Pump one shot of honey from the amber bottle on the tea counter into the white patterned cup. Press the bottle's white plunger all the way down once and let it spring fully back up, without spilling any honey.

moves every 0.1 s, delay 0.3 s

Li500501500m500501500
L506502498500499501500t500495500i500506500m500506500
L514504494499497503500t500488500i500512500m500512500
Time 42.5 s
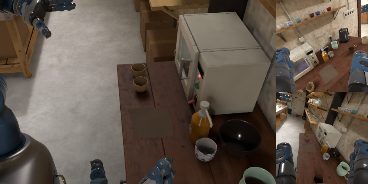C543 R497621327523507597594474479115t500428616i515570617m485570617e428564274 L436615461592507462462528412115t500572616i515429617m485429617e370563423

L525507489499495506500t500488500i500511500m500511500
L534510486498494509500t500490499i500511499m500511499
L541513484498492510500t500490499i500511499m500511499
L545515483498491511500t500489500i500511500m500511500
L547516482498491511500t500488500i500512500m500512500
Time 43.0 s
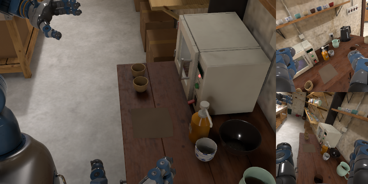C543 R497621327523507597594474479115t500428616i515570617m485570617e428564274 L445618458594513467465524410098t500561616i515441618m485441618e369562421

L547516482498491511500t500488500i500512500m500512500
L547517482498490512500t500488500i500512500m500512500
L547517483498490512500t500488500i500512500m500512500
L547517483498491512500t500488500i500512500m500512500
L548518483498491511500t500488500i500512500m500512500
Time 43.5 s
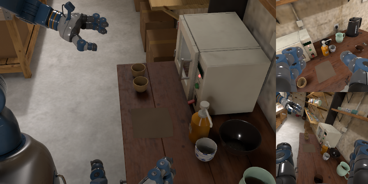C543 R497621327524507597594475479115t500428616i515570617m485570617e428564274 L472627448593532483477513403063t500544616i515458617m485458617e373561421

L548519484498490511500t500487500i500512500m500512500
L547519484498490511500t500487500i500512500m500512500
L546519485498491511500t500487500i500513500m500513500
L544519487498491511500t500496499i500504499m500504499
L544520487498491511500t500498499i500503499m500503499
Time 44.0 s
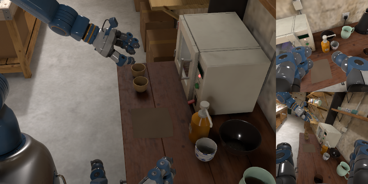C543 R497621327524507597594475479115t500428616i515570617m485570617e428564274 L499637439586551496493506400030t500527616i515474618m485474618e394559427

L545522487497492511500t500496499i500505499m500505499e560505479
L546523488498492511500t500490495i500509496m500509496e563507469
L547524490499491511500t500499500i500501500m500501500e560513469
L544525493499490510500t500499500i500501500m500501500e554520478
L538524495498492509500t500493496i500506497m500506497e545523487
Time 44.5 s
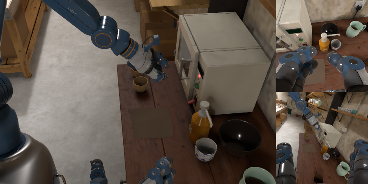C543 R497621327524507597594475479115t500428616i515570617m485570617e428564274 L523649432573568506507500400012t500518615i515483617m485483617e425562420

L531521498499493507500t500500501i500500501m500500501e536522495
L523518498499495506500t500494497i500505498m500505498e527519499
L514512500499497504500t500504503i500497502m500497502e517514501
L506505500t500499500i500501500m500501500e507506501
Lt500493496i500507497m500507497e501501500
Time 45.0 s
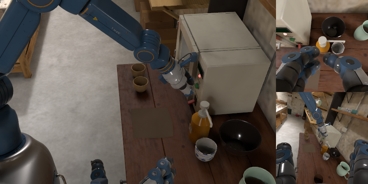C543 R497621327524507597594475479115t500428616i515570617m485570617e428564274 L542661429559580513521500402005t500514613i515486616m485486616e447573415

Lt500501500i500499500m500499500
Lt500504503i500498502m500498502
L503500501t500502504i500500505m500500505
L510502502i500503505m500503505e506507506
L518504503t500496501i500507502m500507502e511513510
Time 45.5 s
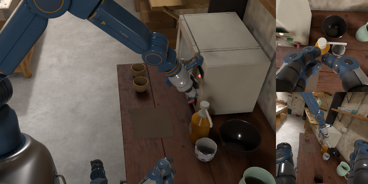C543 R497621327523507597594475479115t500428616i515570617m485570617e428564274 L544663429558580513522500402003t500513613i515488616m485488616e449575415

L524505505t500495500i500507499m500507499e515519512
L527509505t500498499i500505498m500505498e518523511
L526512505t500491494i500511495m500511495e519525510
L521515504t500484487i500517490m500517490e517523507
L513516503t500491495i500510495m500510495e513518502
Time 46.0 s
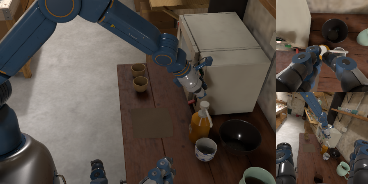C543 R497621327524507597594475479115t500428616i515570617m485570617e428564274 L552665431558581513522500403000t500511616i515491620m485491620e454580419

L507516501i500506497m500506497e509513499
L502514500t500491495i498507495m501507495e506508499
L500512500t500495498i498503498m502503498e504505499
L499511500t500504503i498496502m502496502e504504498
L498512500t500504503e504505498
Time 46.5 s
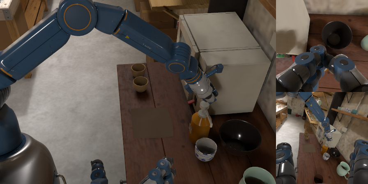C543 R497621327524507597594475479115t500428616i515570617m485570617e428564274 L561673433558581513522500402000t500505613i517498617m483498617e462591422

L499513501t500482483i498520485m502518486e504505498
L499515501t500481482e504506498
L499515500t500488490i498513491m501512492e505506498
L499515499t500506504i497492504m501495503e504506498
L499515499e504506498
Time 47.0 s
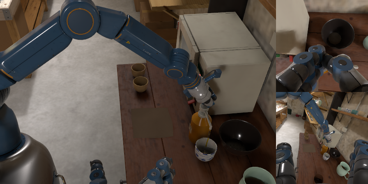C543 R497621327523507597594474479115t500428616i515570617m485570617e429564274 L561678433558580513522500403000t500502612i517499616m484499616e463594421

Le504506499
Lt500487490i497508495m500512492
Lt500487489i497511493
Lt500489491i497510494m500510493
Lt500505503i497493504m500494503
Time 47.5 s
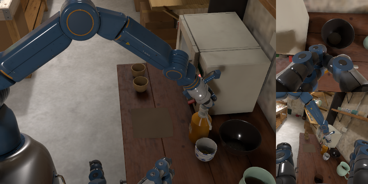C543 R497621326523507597594474479115t500428616i515570617m485570617e428564274 L560678432559580513522500402000t500504613i518498616m485499616e464594420

hold
hold
L500512500
L500508500t500487490i497512492m500511493
L500502500i497514491m500512492
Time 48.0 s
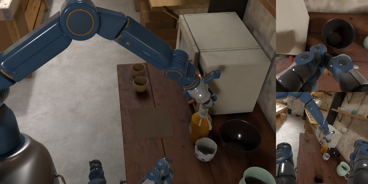C543 R497621326523507597594474479115t500428616i515570617m485570617e428564274 L560678433559580513522500402000t500504613i518499616m485499616e464594421

L500496500t500489491i497512492m501510493
L500491500t500506504i497494504m501495503
L499487500
L497481500
L495475499
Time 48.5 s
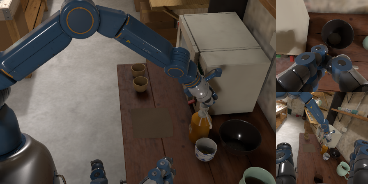C543 R497621327523507597594475479115t500428616i515570617m485570617e428564274 L561676433558580513522500402000t500502612i518502615m483500616e463593421

L489476498
L485480497
L489487497
Lt500502501
L499499500
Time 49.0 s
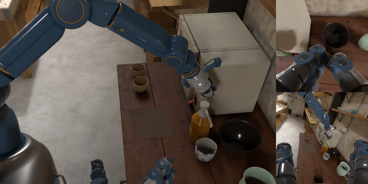C543 R497621327523507597594475479115t500428616i515570617m485570617e428564274 L557665432558580513522500402000t500506615i518497617m483496618e458587422

hold
hold
L498500500
L494498499t500508504i498491504m502491504
L488494497t500533508i498467508m502467508
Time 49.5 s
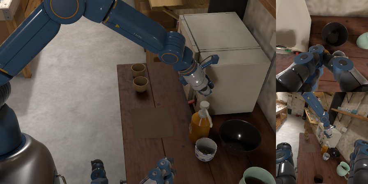C543 R497621327523507597594475479115t500428616i515570617m485570617e428564274 L555663431558580513522500402000t500507615i517496618m483495618e455584422

L480490495t500553504i499442502m501442502
L473488494t500552498i500445497m500446497
L470487494500499500500t500540492
L468486493m500476492
L467486492i500485494
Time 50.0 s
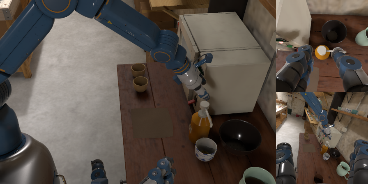C543 R497621327523507597594475479115t500428616i515570617m485570617e428564274 L549660430558580513522500402057t500541624i515463626m485462626e451579421

L468486492i500489495
L471487493i500492496e475484495
L475489495
L481491496
L486494497
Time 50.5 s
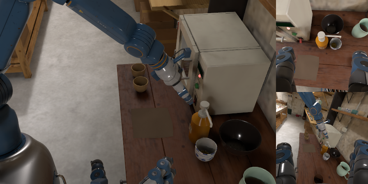C543 R497621327523507597594474479115t500428616i515570617m485570617e428564274 L530652426558580513523500403115t500571616i515434620m485430618e434566418

L492497498
hold
hold
hold
hold
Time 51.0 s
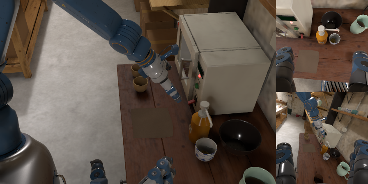C543 R497621327523507597594475479115t500428616i515570617m485570617e428564274 L524649424558580513523500403115t500572616i515433620m485430617e428563418

hold
hold
hold
hold
hold
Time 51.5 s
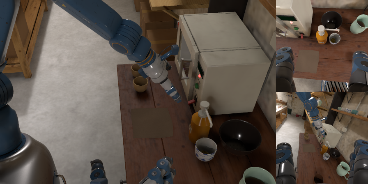C543 R497621327523507597594475479115t500428616i515570617m485570617e428564274 L524649424558580513523500403115t500572616i515433620m485430617e428563418

hold
Li500497498
Li500497498
Li500497498
hold
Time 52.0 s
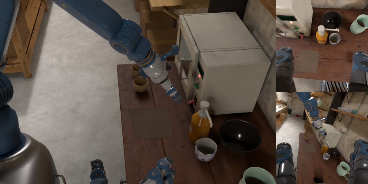C543 R497621327523507597594475479115t500428616i515570617m485570617e428564274 L524649424558580513523500403115t500572616i515433619m485430617e428563418

hold
hold
hold
hold
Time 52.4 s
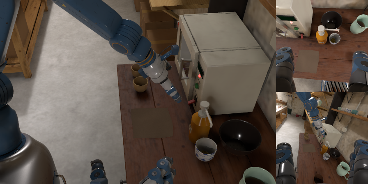C543 R497621327523507597594475479115t500428616i515570617m485570617e428564274 L524649424558580513523500403115t500572616i515433620m485430617e428563418

hold
hold
hold
hold
hold
hold
hold
hold
hold
Li500497498
Li500497498
Li500497498
hold
hold
hold
hold
hold
hold
hold
hold
hold
hold
hold
hold
hold
hold
Li500497498
Li500497498
Li500497498
hold
hold
hold
hold
hold
hold
hold
hold
hold
hold
hold
hold
hold
hold
Li500497498
Li500497498
Li500497498
hold
hold
hold
hold
hold
hold
hold
hold
hold
hold
hold
hold
hold
hold
Li500497498
Li500497498
Li500497498
hold
hold
hold
hold
hold
hold
hold
hold
hold
hold
hold
hold
hold
hold
Li500497498
Li500497498
Li500497498
hold
hold
hold
hold
hold
hold
hold
hold
hold
hold
hold
hold
hold
hold
Li500497498
Li500497498
Li500497498
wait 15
Li500497498
Li500497498
Li500497498
hold
hold
hold
hold
hold
hold
hold
hold
hold
hold
hold
hold
hold
hold
Li500497498
Li500497498
Li500497498
done
